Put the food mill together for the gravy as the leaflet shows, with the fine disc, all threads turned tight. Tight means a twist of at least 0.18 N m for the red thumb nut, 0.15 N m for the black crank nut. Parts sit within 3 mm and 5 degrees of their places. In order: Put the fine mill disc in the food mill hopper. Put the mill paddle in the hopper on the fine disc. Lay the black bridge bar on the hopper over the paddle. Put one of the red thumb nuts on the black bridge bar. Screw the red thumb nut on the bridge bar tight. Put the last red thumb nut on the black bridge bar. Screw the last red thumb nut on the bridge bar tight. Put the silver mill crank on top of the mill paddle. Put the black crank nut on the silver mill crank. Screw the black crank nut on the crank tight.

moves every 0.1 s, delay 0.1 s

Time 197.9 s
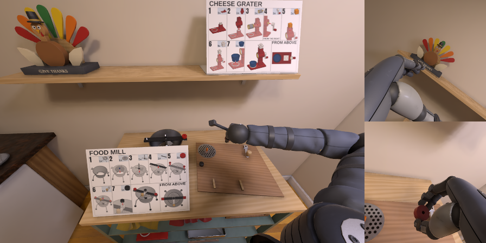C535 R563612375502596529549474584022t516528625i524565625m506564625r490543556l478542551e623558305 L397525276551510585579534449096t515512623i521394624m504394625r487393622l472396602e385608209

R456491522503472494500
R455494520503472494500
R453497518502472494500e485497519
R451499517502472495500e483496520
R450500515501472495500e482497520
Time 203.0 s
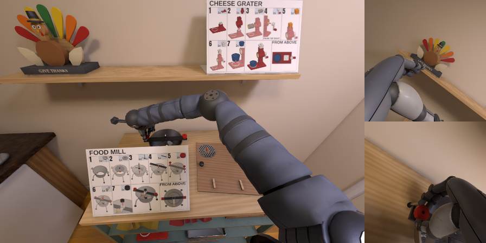C535 R454617382499600501513500599021t515528625i524565625m506564625r490543556l478542551e528544337 L397524276551510585579534449096t515512623i521394624m504394625r487393622l472396602e385608210

R500501498499517500500t500500499i500501500m500501500
Rt500498500i501502500m500502500
R500501499t500497500i501503500m500503500
Rt500496500i500504500m500504500
Rt500496500i500505500m500505500r500499502l500499501
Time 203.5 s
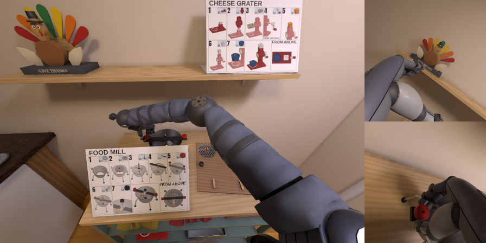C535 R453618382499600500536500593027t515525624i524568625m506567625r490543556l478542551e519547334 L397524276551510585579534449096t515512623i521394624m504394625r487393622l472396602e385608210

Ri499503500r500498506l501498505
Rr500499505l500499503
Rr500499503l501498505
Rr500498504l500499504
R500500501500484500500e513493505
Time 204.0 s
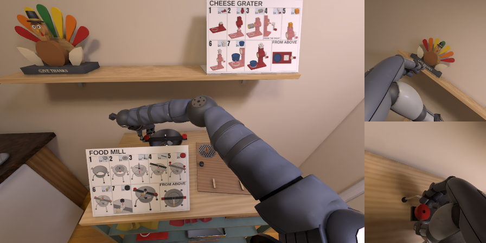C535 R453618382500600500536500593034t514522624i524571625m507571625r490541561l478540556e519547334 L397524276551510585579534449096t515512623i521394624m504394625r487393622l472396602e385608210

R500500502500461500500l500500502
R501499502500448500500r500500502l501500502e546491515
R502499500500444501500
R501499500500449501500r500501501e540501509
R500500500501456501500e528501505
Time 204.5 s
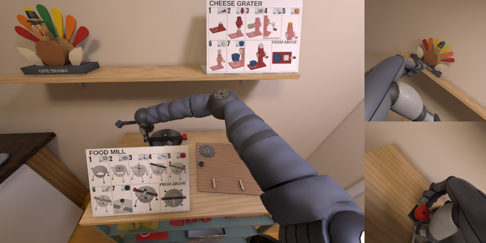C535 R453618382500600499460501592034t514522624i524571625m507571625r490539565l479539560e535544339 L397524276551510585579534449096t515512623i521394624m504394625r487393622l472396602e385608210

R498499500501461501500
R498499500500464501500
R500500500500466500500
R501500501500466500500
R501500501500465500500e500537501 Le500499500
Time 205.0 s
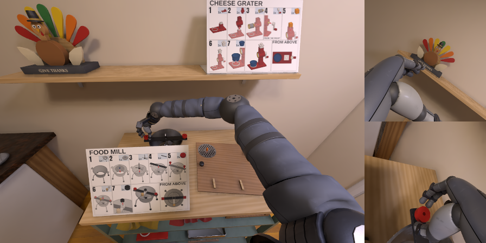C535 R453617382500600500411500545034t514522624i524571625m507571625r490540566l479539560e546550342 L397524276551510585579534449096t515512623i521394624m504394625r487393622l472396602e385608210

R500500500500463500500e490542498
R500501500501461500500e477537495
R500501500500468500500t501505500i500495500m500495500
R500500499500484500500
Rt500505500i500495500m500495500
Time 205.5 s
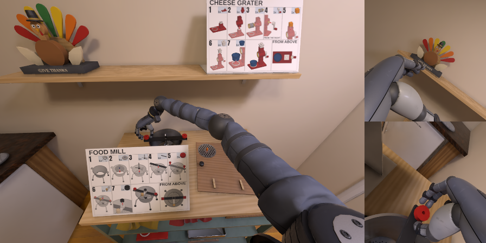C535 R453617382500600499401500486030t515524624i524569625m506569625r490540566l479539560e539567340 L397524276551510585579534449096t515512623i521394624m504394625r487393622l472396602e385608209

Rt500499500i500495500m500495500
Rt500499500i500495500m500495500
Ri500495500m500499500
Rt500505499i500498499m500498499
R501500500t501510498i499497499m500496498r500500498l500500498
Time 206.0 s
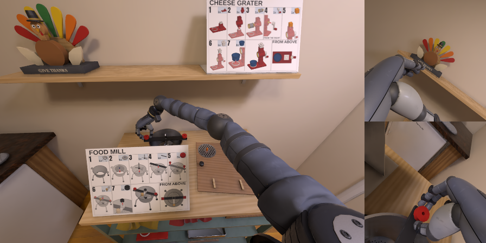C535 R453617382500600500401500485025t515523625i524563626m507564626r490540566l479539560e538567340 L397524276551510585579534449096t515512623i521394624m504394625r487393622l472396602e385608209

Rt501514497i499496498m499495498r500500497l500500497
Rt501510498i499496499
R500500500500509500500r500500497l501500497
R500500500500525500500i500495499r500500497
R501500501500536500500m500495498l501501498
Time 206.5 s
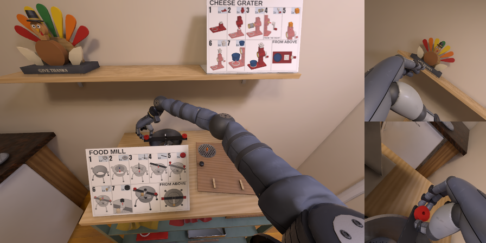C535 R453617382501600500400501495022t515526624i523563625m506564625r491540562l479539556e540567340 L397524276551510585579534449096t515512623i521394624m504394625r487393622l472396602e385608209

R501500500500538501500r500500497l500500498
R500500500500538501500
R500500500500538500500t501511497i499494498m500493497r499501497l500500498e503491501
R500500500499541500500t501512497l500501498e495499500
R500500500499544500500t501512497
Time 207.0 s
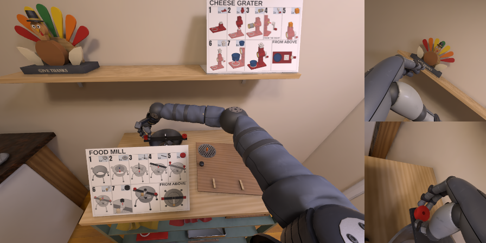C535 R453617382500600500421500561022t514527624i524563625m506564625r490540558l479540553e549561342 L397524276551510585579534449096t515512623i521394624m504394625r487393622l472396602e385608210

R501500500500547500500t502513497r500501499l500501498
R500500500500551499500
R500500500500554499500
R500500500500555500500i498494498r500501499l500501499
R500500500500553500500e448501483
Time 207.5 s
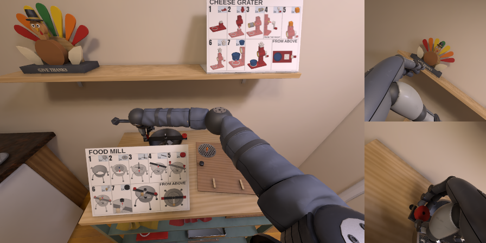C535 R453617382500600500500500600022t514527624i524563625m506564625r490541557l478541551e535561340 L397523276551510585579534449096t515512623i521394624m504394625r487393622l472396602e384607209

R500500499500550499500
R500500499500543499500t501508498i500496499m500495498
R500500499499526500500t501502500i500499500m500499500
R500500499499510500500t500499500i500501500m500501500
R501500499t501497500i500502500m500502500
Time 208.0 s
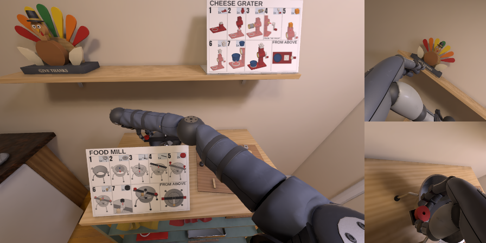C535 R454617382500600500565500576023t514526624i524563625m506565625r490542556l478542551e511563330 L397524276551510585579533449096t515512623i521394624m504394625r487393622l472396602e385608210

R501500499500500500500t501496500i500504500m500503500
Rt501496500i500506500m500505500r500499501l500499501
Rt500498500i500506500r500497503l500500503
Rr500499506l500499503
R500500500500494500500r500499505l501498506
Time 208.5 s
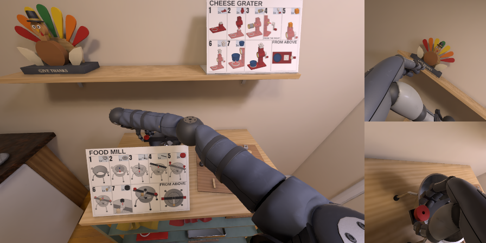C535 R454617382500600500566500575034t514522624i524570625m506570625r490540558l478541552e510563330 L397524276551510585579534449096t515512623i521394624m504394625r487393622l472396602e385608210

R500500500500477500500t501501500l501499503
R501500501500462500500r500500502l500500502e544495522
R502500501500453501500r500500502l500500502
R501500500499449501500r500500502
R500500499500448500500r500500502e549498513
